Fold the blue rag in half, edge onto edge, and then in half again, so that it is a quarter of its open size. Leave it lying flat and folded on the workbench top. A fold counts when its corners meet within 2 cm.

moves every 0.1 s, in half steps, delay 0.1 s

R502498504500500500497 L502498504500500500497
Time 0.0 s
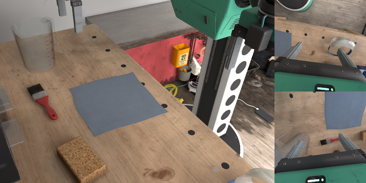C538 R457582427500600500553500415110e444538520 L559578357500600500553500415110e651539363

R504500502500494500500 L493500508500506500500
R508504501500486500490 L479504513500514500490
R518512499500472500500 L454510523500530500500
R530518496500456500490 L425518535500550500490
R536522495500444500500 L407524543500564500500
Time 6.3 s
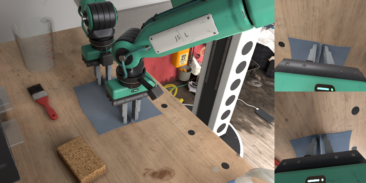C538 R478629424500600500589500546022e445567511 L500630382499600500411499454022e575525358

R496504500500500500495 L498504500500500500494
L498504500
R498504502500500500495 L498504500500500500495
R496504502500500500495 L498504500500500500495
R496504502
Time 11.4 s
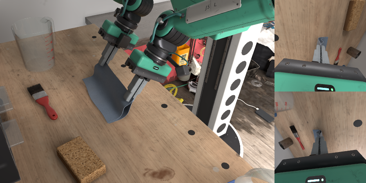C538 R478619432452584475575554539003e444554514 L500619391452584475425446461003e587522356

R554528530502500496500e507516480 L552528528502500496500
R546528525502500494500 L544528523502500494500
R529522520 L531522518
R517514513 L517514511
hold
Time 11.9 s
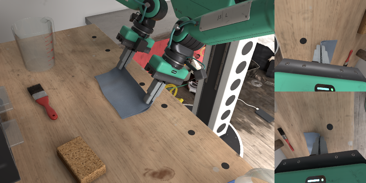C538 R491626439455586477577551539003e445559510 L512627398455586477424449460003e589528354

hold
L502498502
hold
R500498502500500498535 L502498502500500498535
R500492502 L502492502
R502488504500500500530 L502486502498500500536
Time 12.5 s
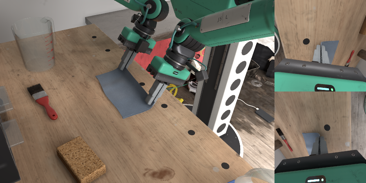C538 R492627439456587477577550540008e445560509 L513627398456587477423450460003e589528354

R506482506502500498500 L504482504500500498500
R508478505504500494500 L508476507502500494537
R512466501507494490500 L514460503505500488500
R514460497509486489500 L522446498507500484500
R515464485513472489500 L529432482509500485500e575460513
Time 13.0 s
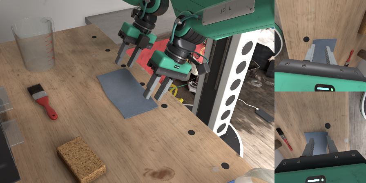C538 R493622439460589479578545542038e445557510 L515622398460589479421454459040e592523356

R516474469517460489500 L535424464509500483500e593476511
R515482455519448491500 L538422451507500482500e600492509
R514488449519440493500 L538420447507500484500
R512494443519436493500 L540422443509500485500
R513496437521434493500 L542428439509500483500
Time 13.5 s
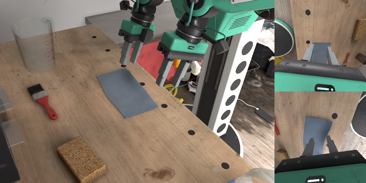C538 R497615430475595481558530575038e446554508 L524603388473595486416469456040e617518359

R513502431521432493500 L543438437507500482500
R513506425521430493500 L543448437507500482500
R516510421521430493500 L543458437507500482500
R516510417521432493503 L543466435507500482500
R518514415519432493500 L543472435507500482500
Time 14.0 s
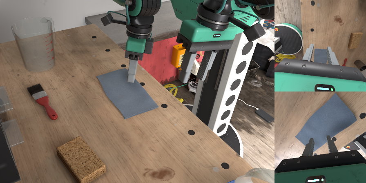C538 R500616411491599490504510599038e454556494 L535588371487599494412486455040e633525360

R516514417519434493500e570514423 L540476439507500482500
R513510437514450495500 L529482454505500486500e502508496
R507506462508468497500 L520488473503500490500
R503504486502484498500 L509492491
hold
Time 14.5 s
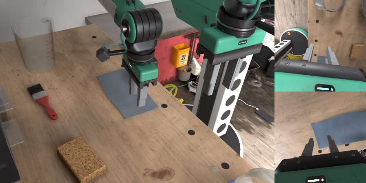C538 R504620392499600503456496590041e470560478 L544583357500600501411500454040e637528359

hold
hold
hold
R502508502500500502500
R504520504 L502498504
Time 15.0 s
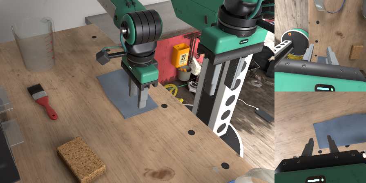C538 R504620392499600503454497589041e470560477 L544583357500600500411500454040e636528360

R505532508
R505538508
R504534506
R502522504
R502512502
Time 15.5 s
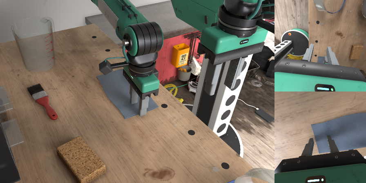C538 R505628393498600503454496589041e470565477 L544583357500600500411500454040e637528360

R502508504
hold
hold
R500506504502500500493
R499506508 L500498502
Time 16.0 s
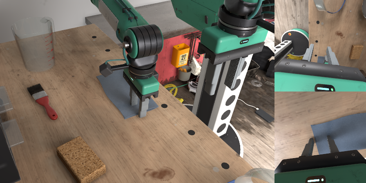C538 R505629393498600503454496589041e470566477 L544583357500600500411500454040e636528359

R497504510500500500492
R497504512502500500500
R497504512502500500493
R497504512
R495504510502500500493
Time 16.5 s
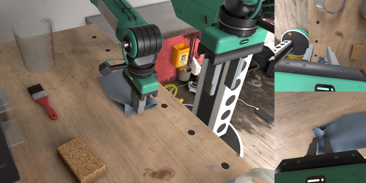C538 R505629394497600504454495589021e470565478 L544583357500600500411500454040e636528359

R495504512504500502500
R497504512504500502495
R497504512504500502500
R495504510504500502495
R495504512
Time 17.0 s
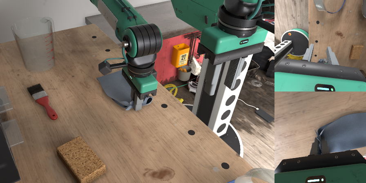C538 R504629396496600507454492589008e469565478 L544583357500600500411500454040e636528359

R495504510
R495504510
hold
hold
hold
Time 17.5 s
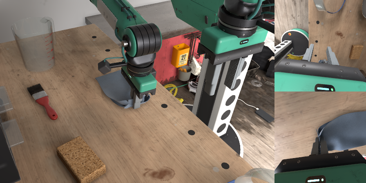C538 R503629397496600508454491588003e469565478 L544583357500600500411500454040e636528360

R498494506500500500500
R497478510496500498500
R493452516490500495500
R490430521485500491500
R486426533477500488500
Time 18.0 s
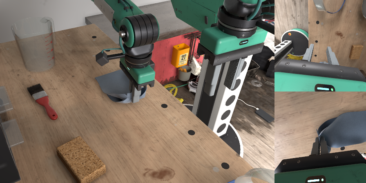C538 R502623399498600503454496589003e465563481 L544583357500600500411500454040e636528360

R483436543469500484500
R476450552463500479500e424510605
R474462558460500477500e425522625
R473478564456500477500
R473494566456500477500
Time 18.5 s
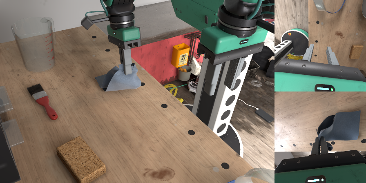C538 R496609411514595472456531584003e447562506 L544583357500600500411500454040e637528359

R473512562458500477500
R476524558461500479500
R481528545471500484500
R488524531481500491500
R495514516490500495500
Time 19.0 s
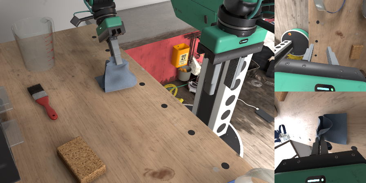C538 R490613424529578445464562570003e438581540 L544582357500600500411500454040e637528359

hold
hold
hold
hold
R498506506496492500500
R493514508492488497500
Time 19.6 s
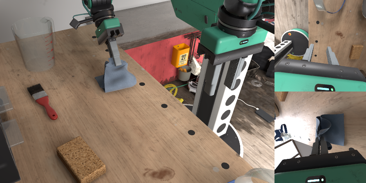C538 R489615426530575442466566567003e438584545 L544583357500600500411500454040e637528359

R483524509492490495500
R479530509492496497500
R483532507494498500500
R491532507
R496524506
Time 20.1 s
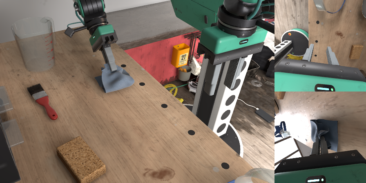C538 R485622427536571440463570560003e439590550 L544583357500600500411500454040e637528359

R500512504498500500519
R500498502
R500486502500500500529
R500480502
R502482504
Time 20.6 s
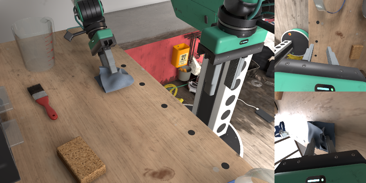C538 R484624427536570439463571560032e440591551 L544583357500600500411500454040e637528359

R499474508502500500500
R497468512506500504494e490466495
R503470508523500516500
R514478501544500525494
R523486492554500530500
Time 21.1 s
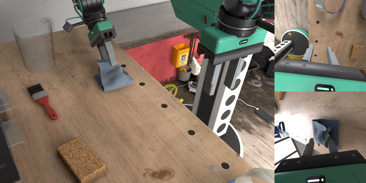C538 R484618429533576444460564565039e438584548 L544583357500600500411500454040e637528359

R525492488556502532494
R525494488556502532500
R523494490552502530500
R517496493538500523500
R510498497525500516500
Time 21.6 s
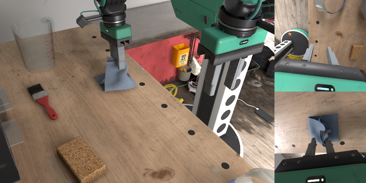C538 R490616426510598484450518584027e443563515 L544583357500600500411500454040e637528359

hold
R502498504504500502497
R500498504500500500497
Re502494496
hold
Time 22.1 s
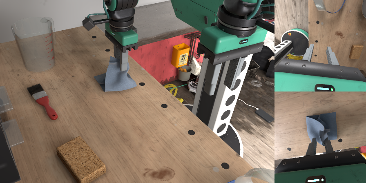C538 R492615425500600500449500586024e447559507 L544583357500600500411500454040e637528360

hold
R502498502
hold
hold
R500508502
R500514502500500500476
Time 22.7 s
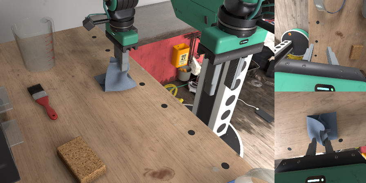C538 R492615425500600500449500586024e447558507 L544583357500600500411500454040e637528360

R502512502
hold
hold
hold
R500492500
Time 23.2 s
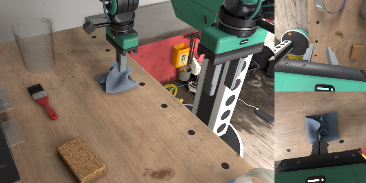C538 R492618425500600500449500586003e447559507 L544583357500600500411500454040e637528360

R500486494
R503476486
R504470478
R504468470
R506472466
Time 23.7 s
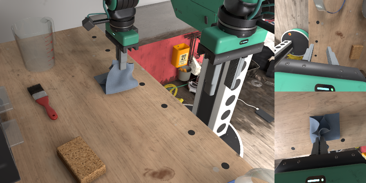C538 R492613421500600500449500586003e448557504 L544583357500600500411500454040e637528360

R509478463
R511480463
R508484473
R505490484
hold
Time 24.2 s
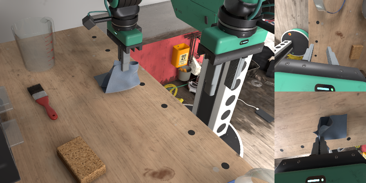C538 R494608412500600501449500586003e453555496 L544583357500600500411500454040e637528360

hold
hold
R500498502
hold
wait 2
R497496510494498496500
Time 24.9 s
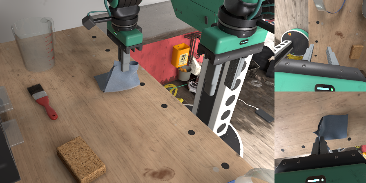C538 R494608411500600500449500586003e454555495 L544583357500600500411500454040e637528360

R493494516491494487500
R484494529482490475500e459528565
R477494538475486464500e448550588
R471500546471484460500e451570603
R470510548471484462500
